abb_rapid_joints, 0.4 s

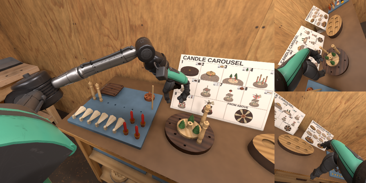R joints 110 113 -75 130 -92 67 -161, 382 -415 332, 25 0 -97, 97 0 25, 96, tips 15 -12 123, 21 106 124, 4 106 125, -13 107 122, -28 104 102. L joints 69 64 -54 117 81 -68 5, 475 169 207, 4 0 -100, -71 70 -3, 29, tips 15 -25 124, 24 -69 125, 7 -69 126, -10 -40 66, -21 -39 59. Torso joints 288. Base. Head 36 32. Camera 108 54 509, 64 50 -58, 59 -80 -5
T_ROB_R: MoveAbsJ [109.6,112.8,-74.7,129.8,-91.6,66.8,-161.0], vmax, fine, tool0;
T_ROB_R: g_MoveTo 96.0;
T_ROB_R: Set_thumb [15.0,-12.0,123.1];
T_ROB_R: Set_index [21.1,105.6,124.2];
T_ROB_R: Set_middle [4.0,106.2,125.3];
T_ROB_R: Set_ring [-12.5,106.7,121.6];
T_ROB_R: Set_little [-28.1,104.4,102.2];
T_ROB_L: MoveAbsJ [69.0,63.9,-54.0,117.4,81.1,-68.0,4.6], vmax, fine, tool0;
T_ROB_L: g_MoveTo 28.7;
T_ROB_L: Set_thumb [14.8,-24.9,124.3];
T_ROB_L: Set_index [24.0,-68.5,125.0];
T_ROB_L: Set_middle [6.5,-68.9,125.6];
T_ROB_L: Set_ring [-9.7,-40.3,65.7];
T_ROB_L: Set_little [-21.3,-38.8,59.4];
Set_torso [288.1];
Set_base [0.0,0.0,0.0];
Set_head [36.5,31.9];

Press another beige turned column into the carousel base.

T_ROB_R: MoveAbsJ [109.6,112.8,-74.6,129.8,-91.7,66.8,-161.0], vmax, fine, tool0;
T_ROB_L: MoveAbsJ [62.7,80.7,-48.8,113.8,95.0,-63.5,-11.1], vmax, fine, tool0;
T_ROB_L: Set_thumb [14.8,-24.5,124.2];
T_ROB_L: Set_middle [6.5,-68.5,125.6];
T_ROB_L: Set_ring [-9.7,-40.4,65.6];
T_ROB_L: Set_little [-20.9,-38.9,58.5];
